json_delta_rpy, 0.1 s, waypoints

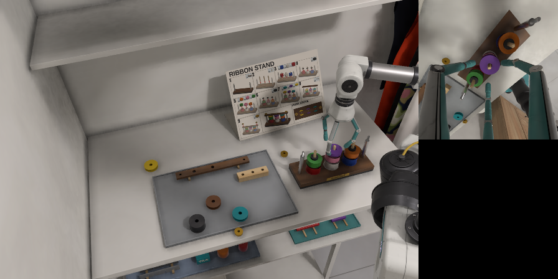R 244 -465 142, 0 0 -100, -75 67 0, 70, tips 0 -42 200, 36 21 200, -36 21 200. Base. Camera 244 564 1133, 31 -64 -70, -92 -38 -7

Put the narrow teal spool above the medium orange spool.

{"arm": {"position": {"x": 64.9, "y": 79.6, "z": 28.9}, "rotation": {"roll": 0.0, "pitch": 0.1, "yaw": 0.4}, "thumb": {"thumb_x": 0.0, "thumb_y": 0.1, "thumb_z": 0.0}, "index": {"index_x": -0.1, "index_y": 0.0, "index_z": 0.1}, "middle": {"middle_x": 0.1, "middle_y": 0.0, "middle_z": 0.1}}, "base": {"forward": -0.1, "left": 0.0, "turn_left": 0.0}}
